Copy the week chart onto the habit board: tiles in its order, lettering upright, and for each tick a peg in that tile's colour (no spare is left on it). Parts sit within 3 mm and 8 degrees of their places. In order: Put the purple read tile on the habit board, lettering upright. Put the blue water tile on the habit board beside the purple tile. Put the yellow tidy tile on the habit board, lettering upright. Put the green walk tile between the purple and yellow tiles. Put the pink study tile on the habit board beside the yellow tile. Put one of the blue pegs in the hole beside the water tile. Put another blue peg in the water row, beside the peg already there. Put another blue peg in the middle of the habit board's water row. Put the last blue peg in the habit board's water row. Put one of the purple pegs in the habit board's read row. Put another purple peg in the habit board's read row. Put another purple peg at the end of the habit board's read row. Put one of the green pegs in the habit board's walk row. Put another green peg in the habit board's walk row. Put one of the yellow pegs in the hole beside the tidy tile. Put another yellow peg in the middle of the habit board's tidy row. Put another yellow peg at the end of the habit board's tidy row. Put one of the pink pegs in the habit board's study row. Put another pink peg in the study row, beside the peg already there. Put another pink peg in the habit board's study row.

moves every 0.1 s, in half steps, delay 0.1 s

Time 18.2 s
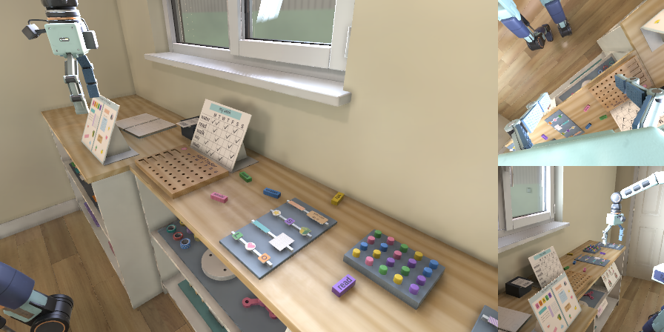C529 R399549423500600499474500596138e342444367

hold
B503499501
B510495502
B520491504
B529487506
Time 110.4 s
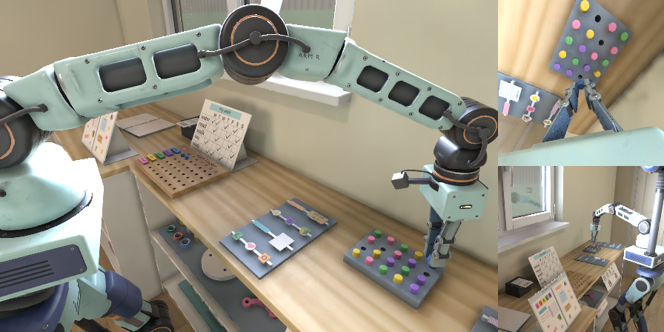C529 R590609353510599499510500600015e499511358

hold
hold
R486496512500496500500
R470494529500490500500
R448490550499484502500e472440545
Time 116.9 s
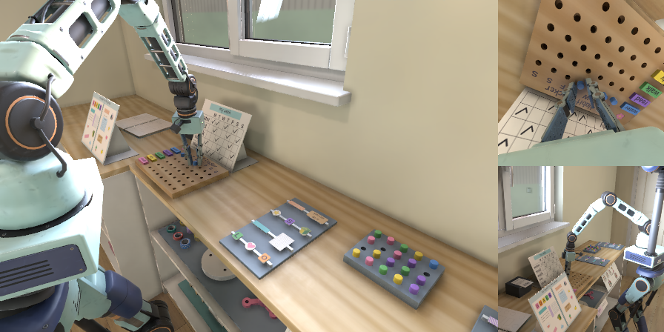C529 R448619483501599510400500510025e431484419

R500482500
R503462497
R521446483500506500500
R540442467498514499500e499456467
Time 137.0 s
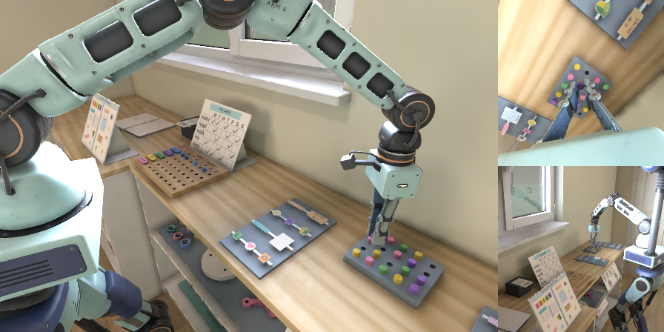C529 R562607371501600500497500600014e486488372

R422500571499476502500
R421500573499476502500
R422498569499476502500
R422500569499476502500
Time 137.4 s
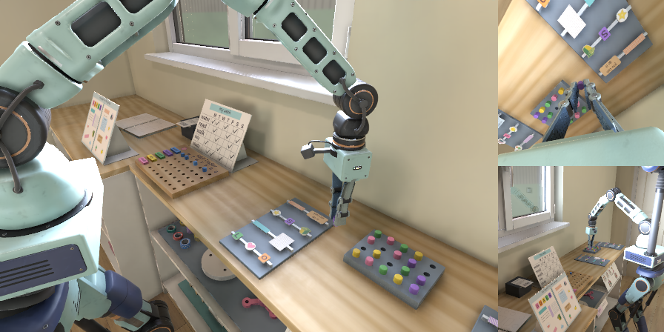C529 R545607386501600500479500598014e477479380

R422500571499476502500
R422500571499476502500
R422500571499476502500
R422500571502476501500
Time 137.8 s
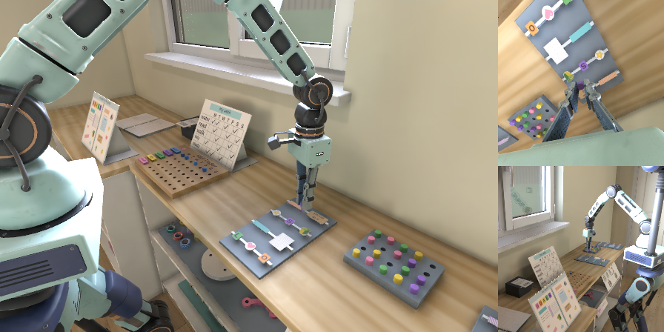C529 R528607402501600499461501592014e467473386

R422500571502476501500
R422500569499476502500
R424500570499478502500e455492533
R423500572499476502500
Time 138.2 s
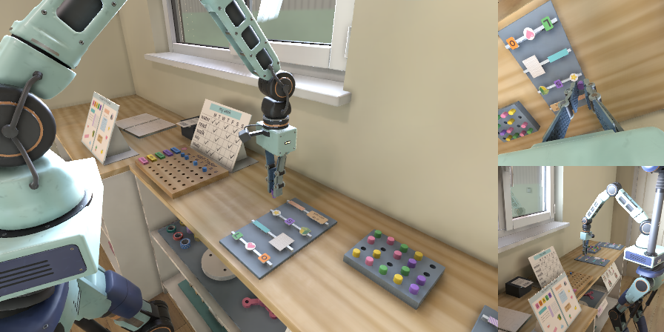C529 R511607418500600500445501583014e458470392

R422500571502476501500
R422500571502476501500
R422500569500476500500
R421500573500476500500
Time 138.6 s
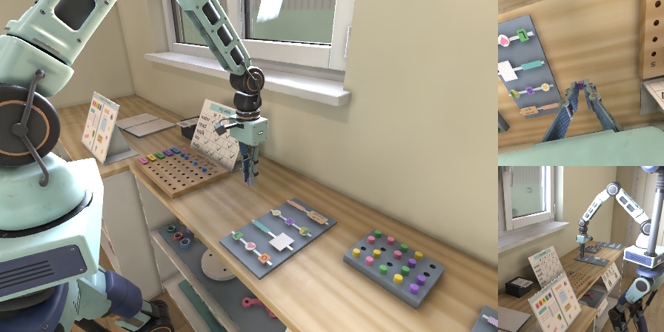C529 R494607433500600500430500572014e449469398

R421500573500476500500
R422500569500476500500
R422500571501476503500
R422500571502476501500
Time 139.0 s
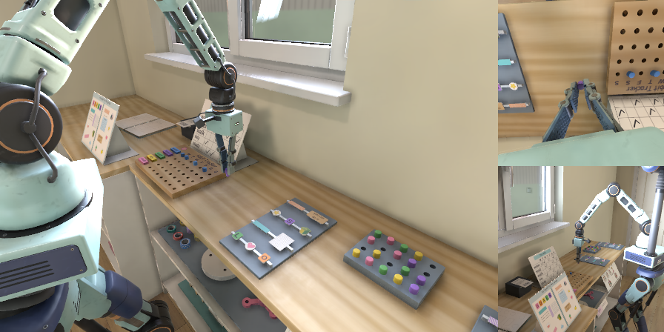C529 R476607449500600500418501558014e440471405

R424500570502476501500
R422500571500476500500
R422500571500476500500
R422500569500476500500
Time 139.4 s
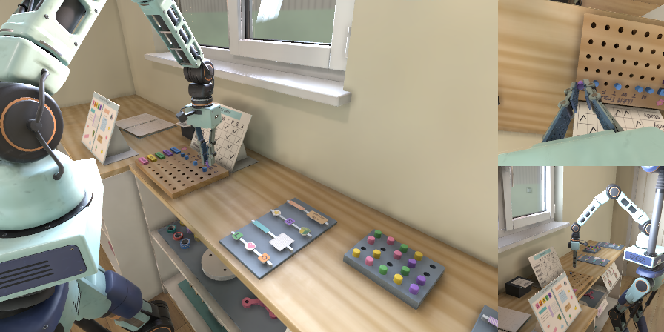C529 R459607465500600500409500542014e432474411

R422500569502478501500
R422500571502476501500e459526530
R424500570502476501500
R428502565500478500500
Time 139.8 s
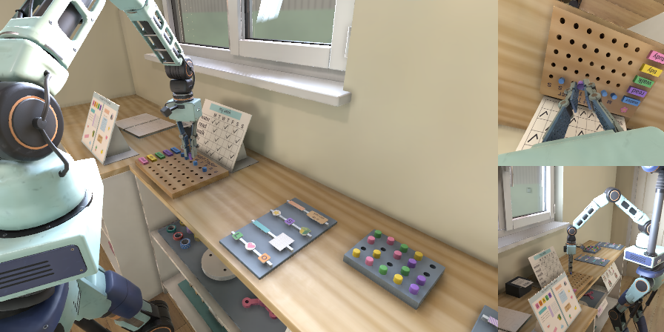C529 R442607480500600500403500524014e424480417

R444514550502480501500
R464526532502484501500
R482526516502490501500
R496518505
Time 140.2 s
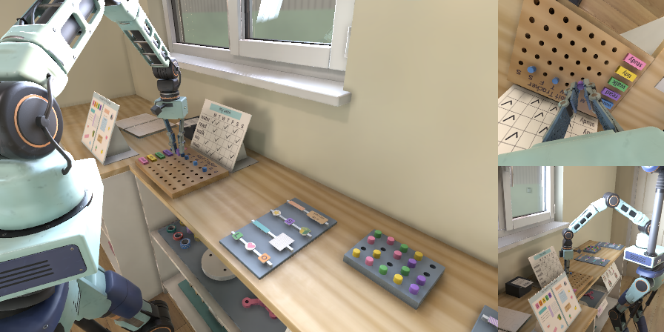C529 R432611490500600500401500511014e420487422

R500510500
hold
hold
hold
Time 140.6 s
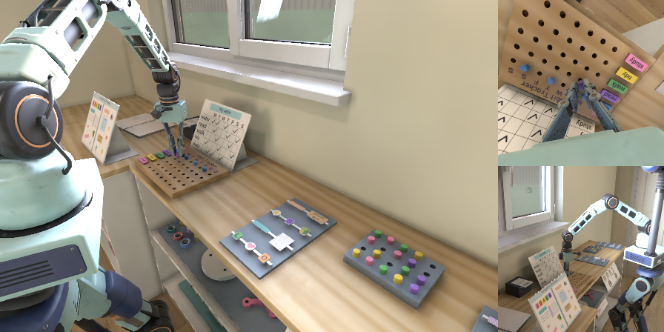C529 R431613490500600500401500510014e421487422

hold
R503510499500498500500
R503518499
R501520498
R500516500
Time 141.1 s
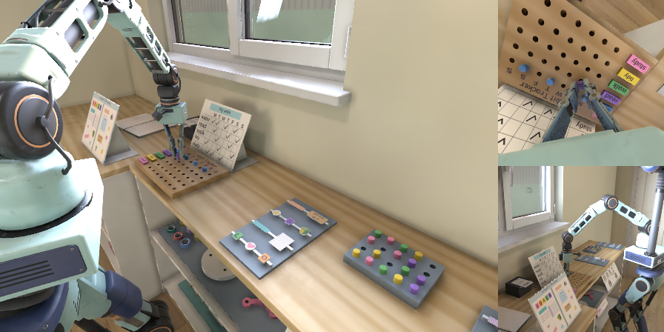C529 R432615490500600500400500509014e421489423

R500514500
R500514500
R500514500
R500514500
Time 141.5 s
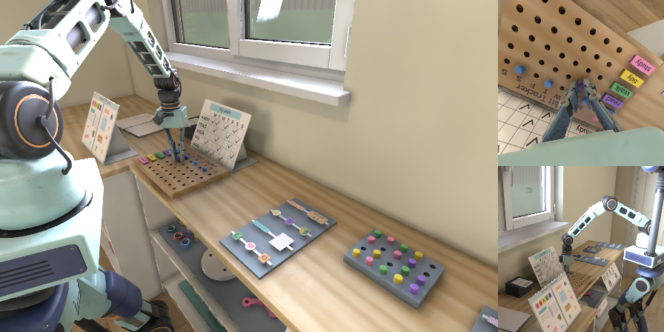C529 R432618490500600500400500509014e421491424

hold
hold
R500506500498500499514
R500506500498500499510
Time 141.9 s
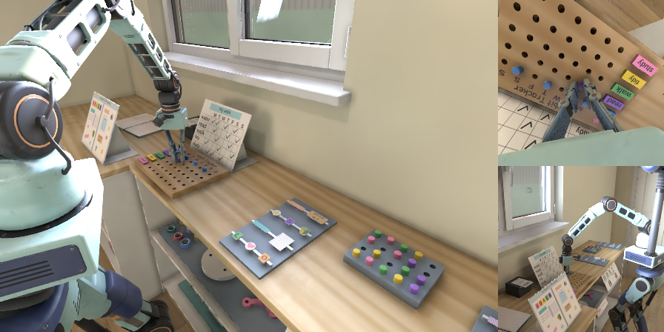C529 R432619490500600500400500509014e421492425

R500506500500500500500
hold
R500494500
R500474500
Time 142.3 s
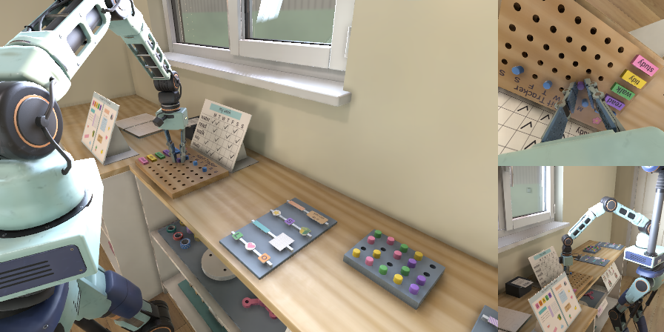C529 R432619490500600500400500509024e421491425

R511452490500502500500
R529438473500508500500
R549450452500514500500
R565476434500520500500
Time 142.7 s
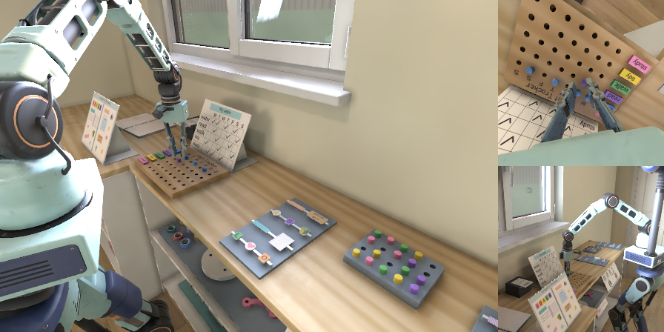C529 R436609486500600500401500514025e423481418

R576496424500524500500
R580500421498524499500
R577498422498522499500
R579500423499524502500
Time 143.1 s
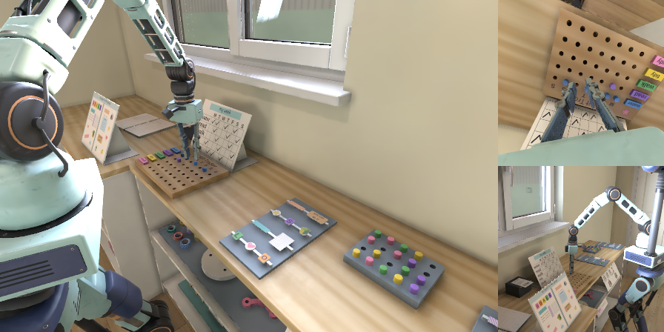C529 R452607469501600500405501530025e431473411

R579500423499524502500
R579500423498524499500
R578500420498524499500
R578500420498522499500
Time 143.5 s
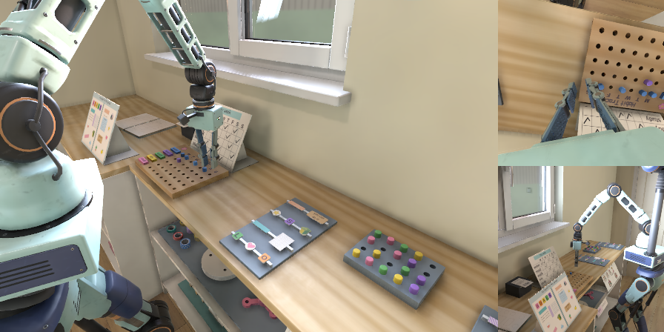C529 R470607452500600500412500547025e440469403

R579498423498522499500e533490473
R579500423500524500500e533494473
R579500423500524500500e539496471
R580500421498524499500
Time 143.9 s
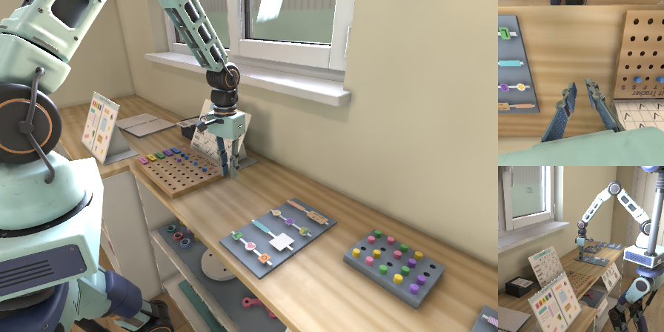C529 R487607434500600500422500562025e449467396

R579498423498524499500
R577500422500522500500
R579500423500522500500
R580500421500524500500
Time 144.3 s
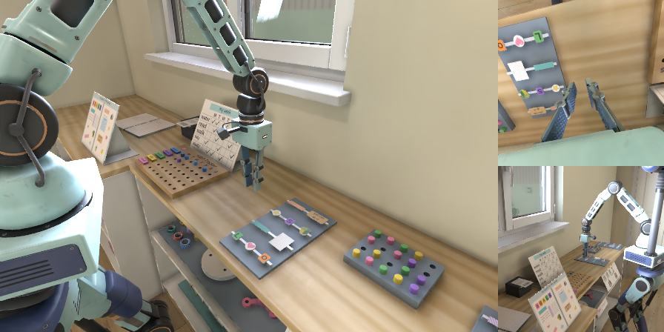C529 R504607417500600500434500575025e458468389

R577500422498524499500
R577500422499524497500
R577500422501524498500
R580498421500524500500
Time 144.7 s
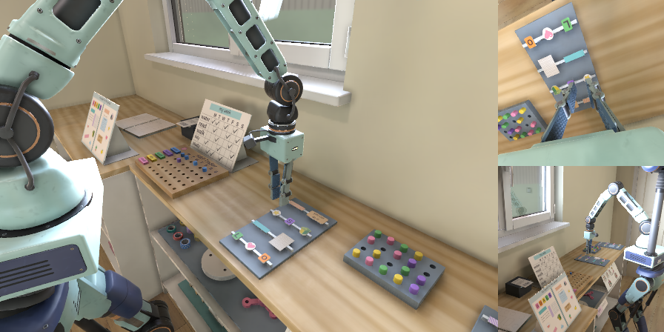C529 R521607400500600500449500586025e467470381

R580500421500524500500
R579500423501522498500
R580500421498522499500
R579498423498524499500
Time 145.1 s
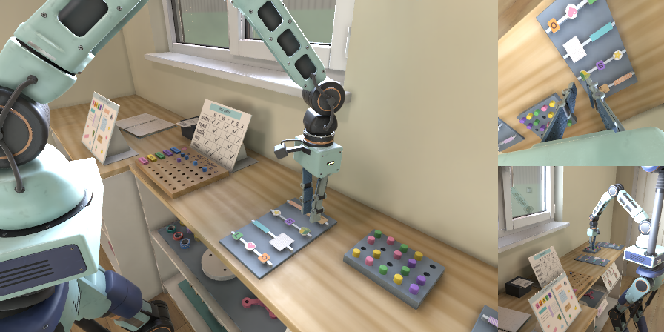C529 R539607382500600500465500594025e477476374

R579500423501524498500e540536474
R578500420501524498500e541540470
R578500420500524500500
R578500420501524498500
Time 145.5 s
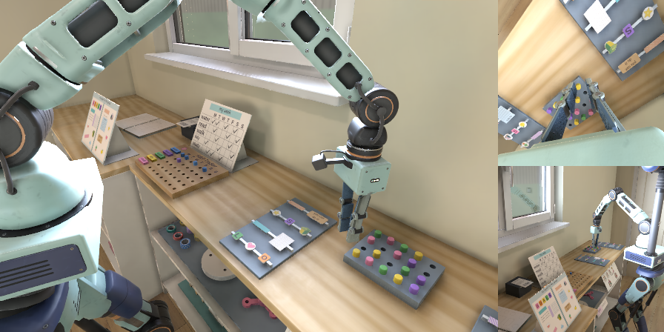C529 R556606365499600500483500599025e487485367

R580500421499524497500
R576500424499522497500
R567508435501520498500
R551518448501520498500
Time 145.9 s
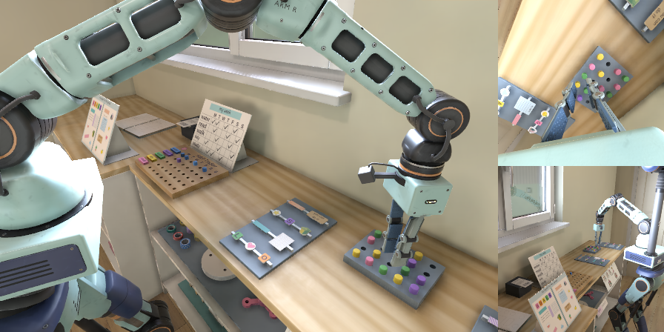C529 R572606348500600500500500600025e496499357

R531524470501514498500
R514524488499508497500
R503516499
R500506500
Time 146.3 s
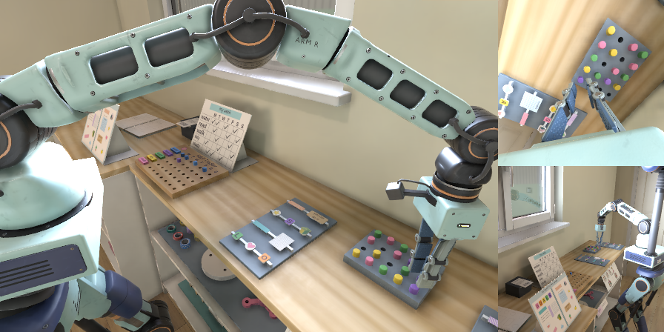C529 R578611342500600500510500600025e498506354

hold
R500500500500500500500
hold
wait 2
R500514500
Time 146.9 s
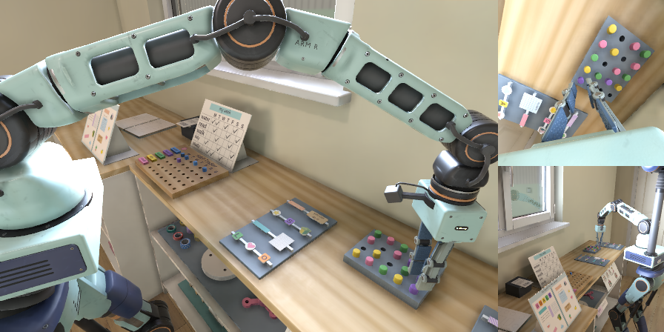C529 R578612342500600500510500600025e498506354

R497528501
R497530501
R500524500
R501520498
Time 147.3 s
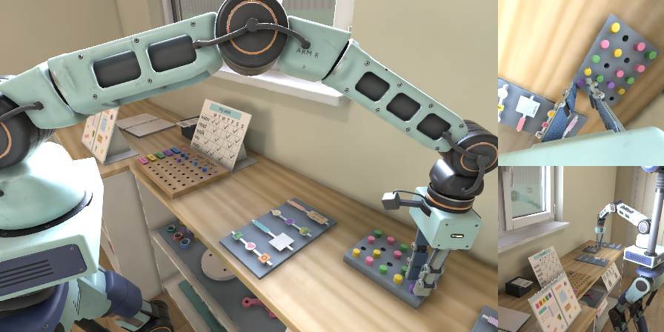C529 R578617343500600500510500600025e499509354

R500518500
R500510500
hold
R500502500500500500490
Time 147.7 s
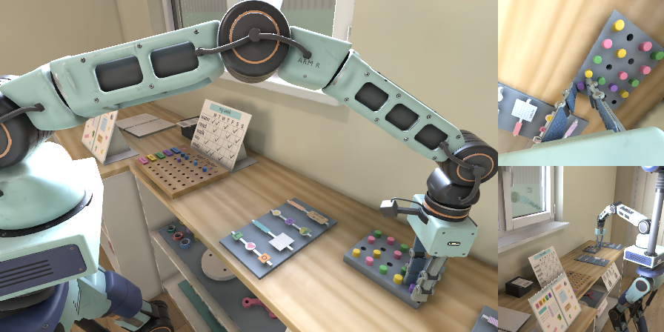C529 R578620342500600500510500600025e500510354

R500502500500500500484
hold
hold
hold
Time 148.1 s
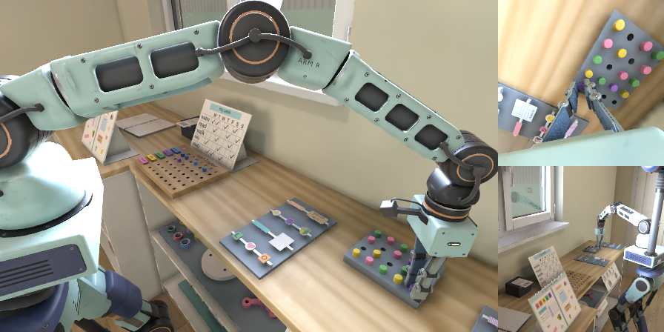C529 R578620342500600500510500600015e500510354

hold
R500500500
R500490500
R500478500
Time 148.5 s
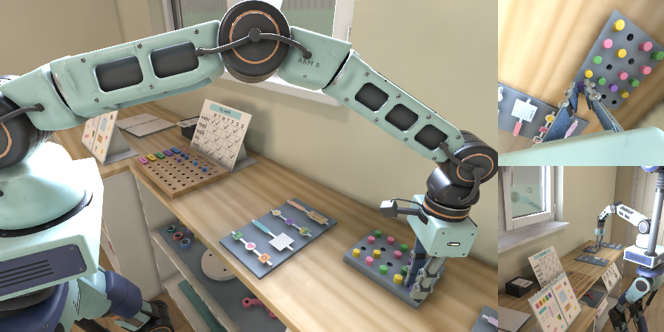C529 R578619342500600500510500600015e499510354

R500466500
R500460500
R500462500
R500474500
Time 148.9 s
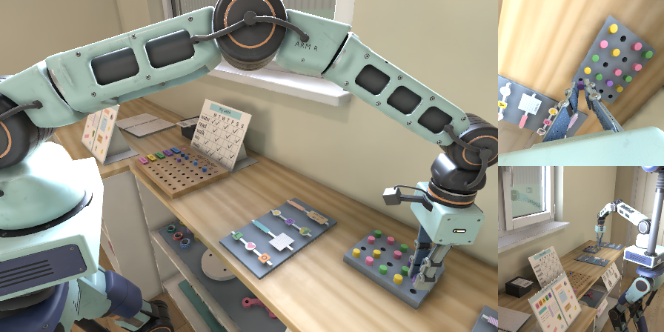C529 R578611342500600500510500600015e498505354

R500486500
hold
R500500500
hold
R499500502
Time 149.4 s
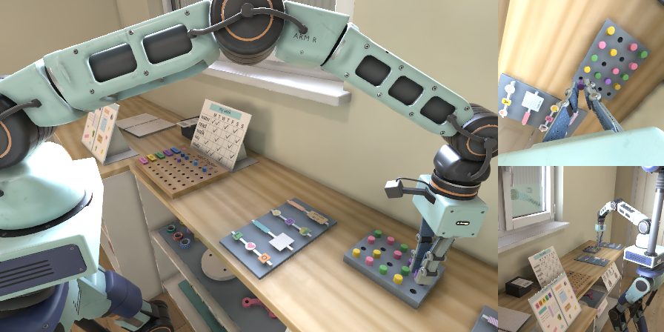C529 R578609342500600500510500600015e498504354

R488498512500496500500
R474494526500490500500
R454488546500484500500
R436488562500480500500
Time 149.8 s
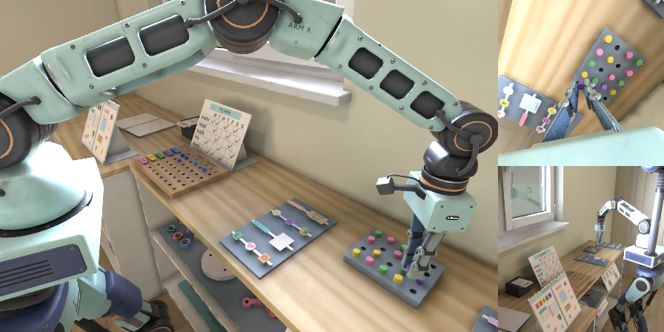C529 R572608348501600500503500600015e495497358

R428490571499476502500e460438548
R424494574499474502500e460446548
R424498576499474502500
R423500573499474502500
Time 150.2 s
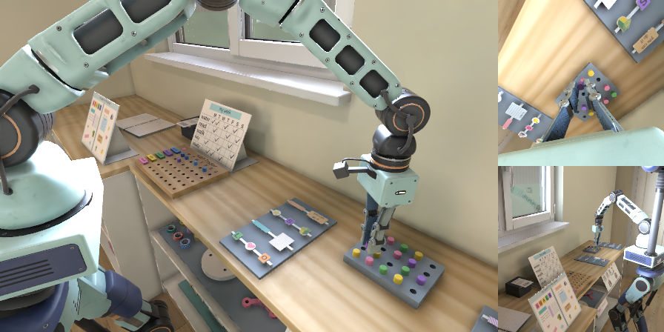C529 R556607364501600500484500599015e485484368

R423500573499474502500
R424500576501476503500
R424500574499474502500
R424500574499474502500
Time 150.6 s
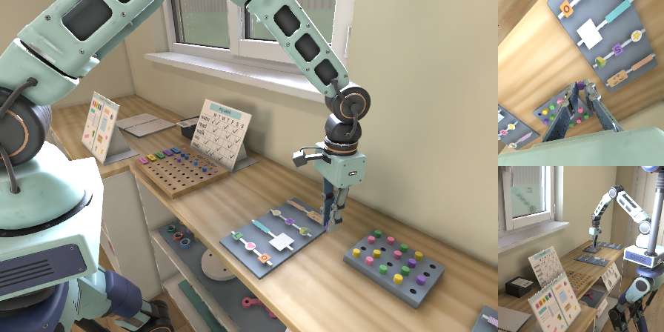C529 R539607381501600500465501594015e476475375

R424500574500476500500
R424500574502476501500
R424498574501474503500
R424498574499474502500
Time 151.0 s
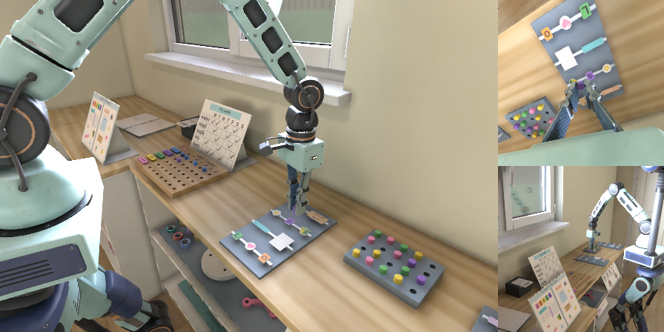C529 R522607397500600500447500585015e467470381

R424500574499474502500
R424500576500474500500
R424500574502476501500
R423500573501476503500
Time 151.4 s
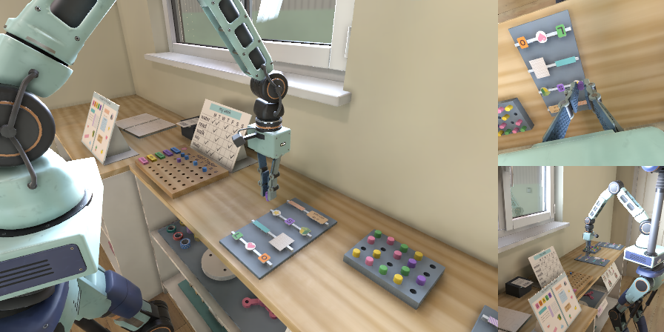C529 R506607414500600500432500573015e458467388

R425500572500474500500
R423500573500474500500e454498537
R422500575500474500500
R424500576500474500500
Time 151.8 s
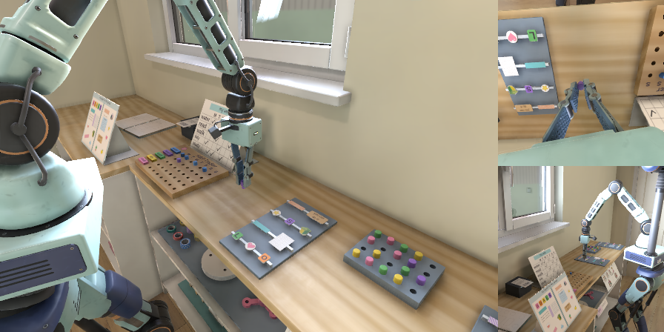C529 R489607430500600500419501558015e449466395

R424500574502476501500
R423500573501476503500
R423500573501474503500
R424500576500474500500
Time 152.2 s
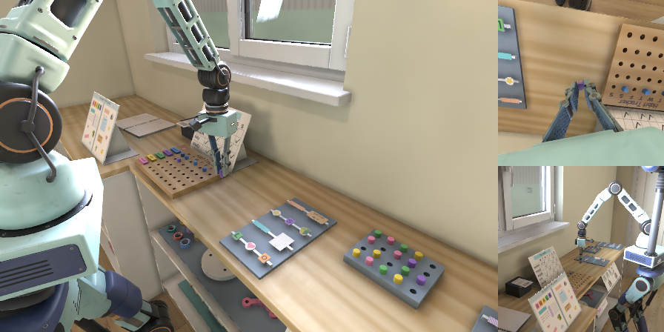C529 R472607446500600500409500542015e441468402

R424500576501474498500
R423500573502474501500
R425500572502476501500
R431502568502476501500
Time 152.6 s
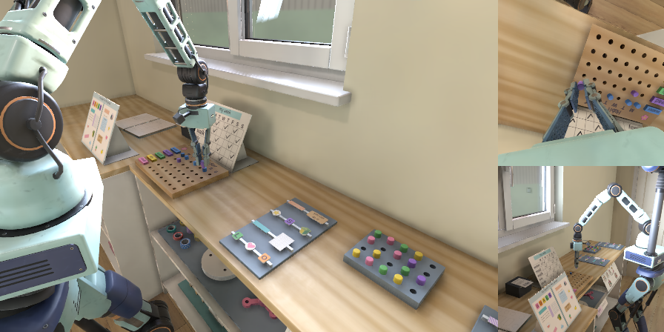C529 R456607463500600500403500523015e433471408

R445514552500478500500
R463524534500482500500
R484526517502490501500
R496520505502496501500
